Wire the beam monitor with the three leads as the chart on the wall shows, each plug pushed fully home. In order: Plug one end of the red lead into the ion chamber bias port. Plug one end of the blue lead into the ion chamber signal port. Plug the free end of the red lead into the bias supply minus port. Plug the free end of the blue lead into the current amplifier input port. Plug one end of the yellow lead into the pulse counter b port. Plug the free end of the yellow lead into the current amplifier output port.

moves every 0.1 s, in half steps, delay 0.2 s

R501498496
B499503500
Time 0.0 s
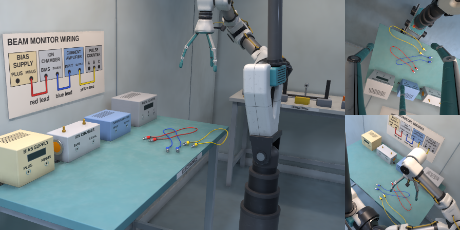C515 R534554663500600500449500414175t500404700i583548700m417548700e584516728

B497509502
B493519504
B489530506
B486540507
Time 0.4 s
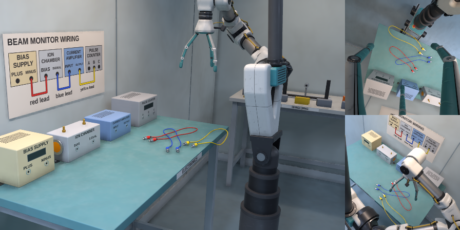C515 R534554662500600500449500414175t500404700i583548700m417548700e583516727

B484547508
B481553510
B479558511
B477563512
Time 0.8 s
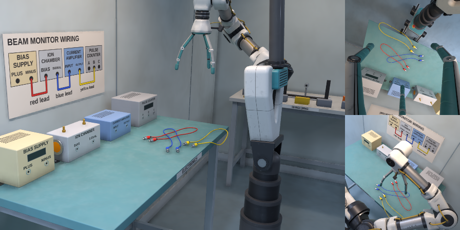C515 R528554641500600500451500413175t500404700i583548700m417548700e575515710

B476565512
B475567512
R502498499 B476566513
B477565513
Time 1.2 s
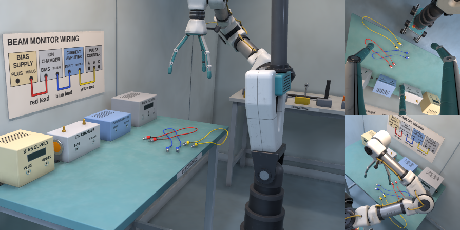C515 R521554611500600500454500411175t500404700i583548700m417548700e567516683

B478561512
B479557510
B482551509
B484543508
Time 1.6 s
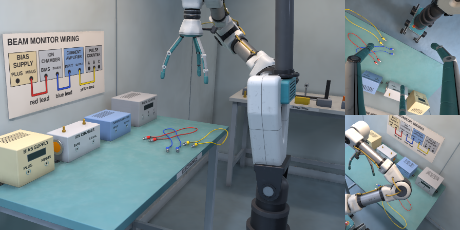C515 R515554584500600500457500410175t500404700i583548700m417548700e559516654

B487535507
B491525505
B495516503
hold
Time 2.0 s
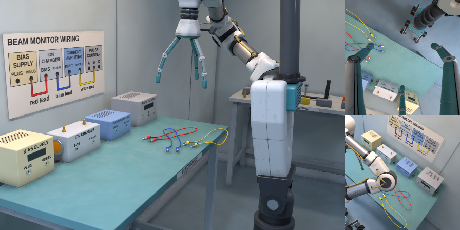C515 R512554562500600501459501409175t500404700i583548700m417548700e555517634

hold
hold
hold
hold
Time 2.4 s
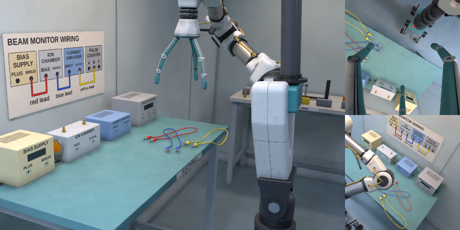C515 R511554558500600501459501409175t500404700i583548700m417548700e553517630

hold
hold
hold
hold
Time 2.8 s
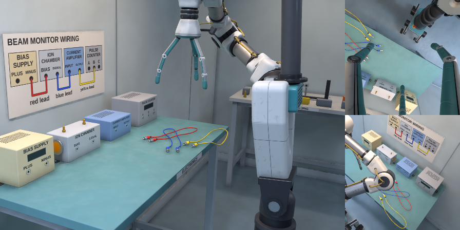C515 R512554559500600500459500409175t500404700i583548700m417548700e553517630

hold
R497512515502492502500t500503500i497499500m503499500e519512515
R490528534503480506500t500509500i492496500m508496500e541514525
R483548560503468507500t500512500i490494500m510494500e568518536
R478558578504460511500t500511500i491494500m509494500e588522542
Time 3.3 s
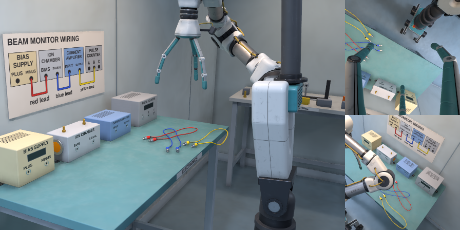C515 R511554559500600500460500408175t500405700i583548700m417548700e553516630

R474568588505456513500t500511500i491494500m509494500e586544547
R473572593503452514500t500511500i490495500m509495500
R473574595503452514500t500511500i490495500m510495500
R473576593503452514500t500511500i490495500m510495500
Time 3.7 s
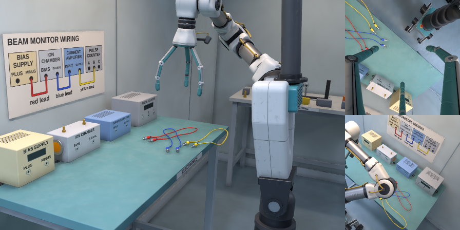C515 R507563570495600502479501402148t500420700i570540700m430540700e564520636

R473576593503452516500t500511500i491494500m510494500
R471576593501452516500t500511500i491494500m509494500
R471576595501452516500t500511500i490494500m510494500
R470576597501452514500t500511500i490494500m510494500
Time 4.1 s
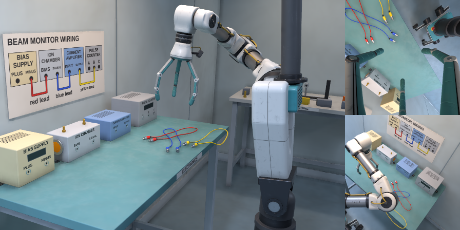C515 R502574584488599500502500400123t500433700i559534700m441534700e575533643

R471574595499452515500t500511500i490494500m510494500
R471574593499452515500t500512500i490494500m510494500
R473576593497452515500t500512500i490494500m510494500
R475576590497452515500t500512500i489494500m511494500
